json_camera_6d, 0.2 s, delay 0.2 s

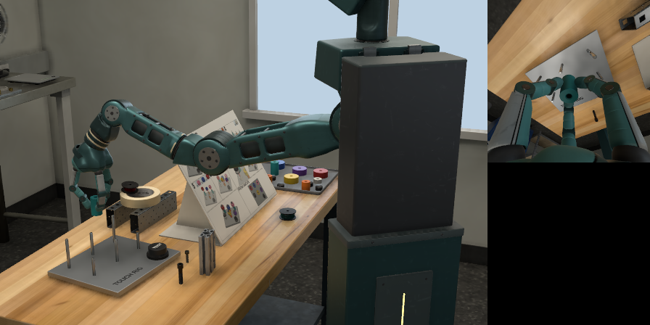R -370 102 1736, 1 95 31, 100 -1 0, 23, tips 0 -19 152, 17 10 152, -18 10 152. Base. Camera 780, -1 -95 -31
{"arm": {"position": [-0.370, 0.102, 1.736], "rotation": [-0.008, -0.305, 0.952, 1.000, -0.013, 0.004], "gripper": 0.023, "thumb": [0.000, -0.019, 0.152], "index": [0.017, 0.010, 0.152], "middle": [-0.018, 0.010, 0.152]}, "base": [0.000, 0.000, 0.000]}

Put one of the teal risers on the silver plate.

{"arm": {"position": [-0.343, 0.100, 1.796], "rotation": [0.090, -0.310, 0.946, 0.996, 0.014, -0.090], "gripper": 0.008, "thumb": [0.000, -0.012, 0.149], "index": [0.008, 0.003, 0.147], "middle": [-0.008, 0.002, 0.147]}, "base": [0.000, 0.000, 0.000]}
